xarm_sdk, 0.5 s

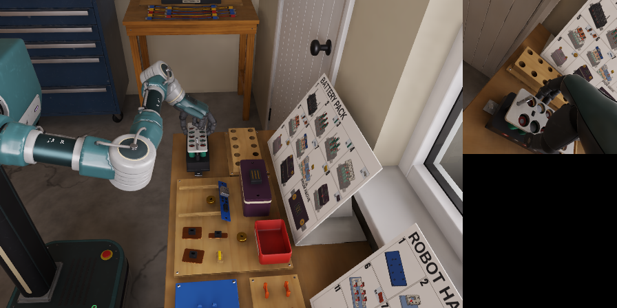R 522 156 76, 0 -5 -100, 100 3 0, 55, tips 15 11 124, 24 81 126, 6 81 126, -10 43 56, -22 42 51. Camera 563 -749 758, 6 75 -65, 100 -6 2
arm.set_servo_cartesian([522.4, 155.9, 75.9, -179.8, 2.8, 91.7])
arm.set_gripper_position(484)
arm.move_thumb(14.9, 11.3, 124.4)
arm.move_index(23.8, 80.7, 125.5)
arm.move_middle(6.2, 81.2, 125.7)
arm.move_ring(-9.9, 43.0, 56.1)
arm.move_little(-21.8, 42.0, 50.9)

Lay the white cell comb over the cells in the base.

arm.set_servo_cartesian([522.4, 155.7, 70.8, -179.8, 2.8, 91.7])
arm.set_gripper_position(352)
arm.move_thumb(15.1, 22.5, 123.5)
arm.move_index(22.9, 74.4, 124.5)
arm.move_middle(6.0, 76.5, 125.0)
arm.move_ring(-10.0, 43.3, 56.0)
arm.move_little(-21.1, 41.2, 51.5)
